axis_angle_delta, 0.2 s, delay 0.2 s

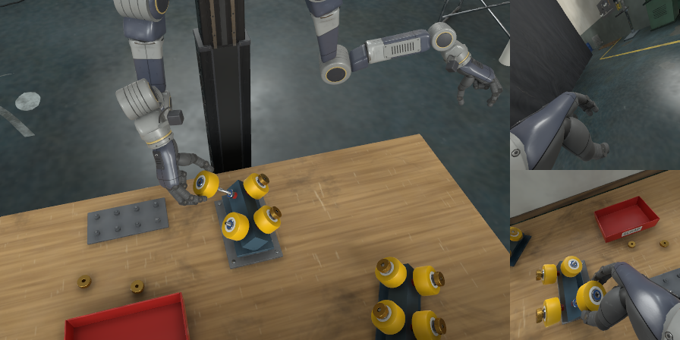R 425 -156 151, 0 70 -71, 74 -48 -47, 52, tips 16 13 124, 24 79 125, 6 80 125, -10 43 56, -22 42 51. L 266 698 80, 19 16 -97, -49 -84 -23, 62, tips 15 -8 124, 24 -85 125, 6 -85 125, -10 -40 67, -21 -39 59. Base. Camera 1009 -188 870, -63 16 -76, 26 97 0

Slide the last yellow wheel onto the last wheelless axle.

right position: 0.0 0.9 -0.9; rotation: -0.60 -0.78 -0.16 0.1; gripper: 3.7; thumb: 0.2 3.0 -0.7; index: -0.2 -1.7 -0.3; middle: 0.0 -1.4 -0.3; ring: 0.0 0.0 0.0; little: 0.1 -0.1 0.0
left gripper: 6.2; thumb: 0.0 0.0 0.0; index: 0.0 0.1 0.0; middle: 0.0 0.0 0.0; ring: 0.0 0.0 0.0; little: 0.0 0.0 0.0
base: 0.0 0.0 0.0
